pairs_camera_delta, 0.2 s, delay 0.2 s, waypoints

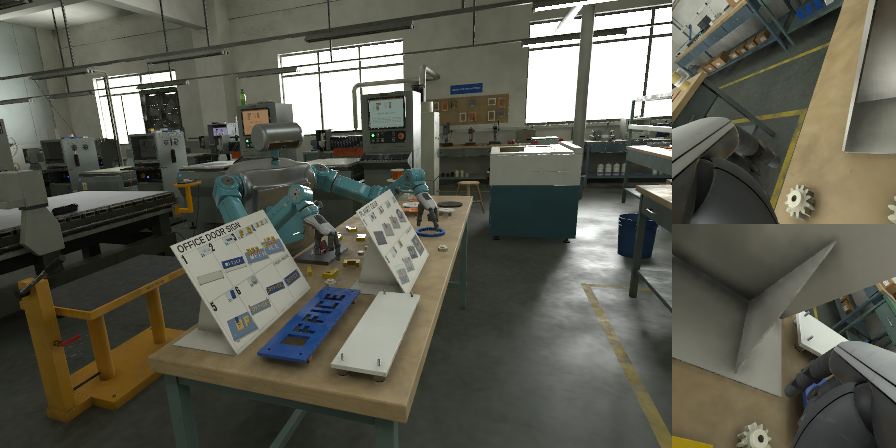R -29 102 1389, 5 97 22, 69 13 -71, 60, tips 15 -4 124, 16 97 125, 6 43 74. L 376 9 1688, 6 97 23, -47 -18 87, 72, tips 15 12 123, 16 -105 124, 6 -43 75. Base. Camera 518, -6 -97 -23

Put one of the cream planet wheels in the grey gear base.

R: position x=+6 y=+40 z=-23 rotation rx=+0.4 ry=+3.0 rz=+0.6 grip=-1 thumb thumb_x=+0 thumb_y=+0 thumb_z=+0 index index_x=+0 index_y=+0 index_z=+0 middle middle_x=+0 middle_y=+0 middle_z=-1 | L: position x=+33 y=+27 z=-16 rotation rx=-0.6 ry=-10.4 rz=-2.4 grip=-9 thumb thumb_x=+0 thumb_y=-6 thumb_z=+1 index index_x=+0 index_y=+7 index_z=+2 middle middle_x=+0 middle_y=+0 middle_z=+0 | base forward=+0 left=+0 turn_left=+0.0
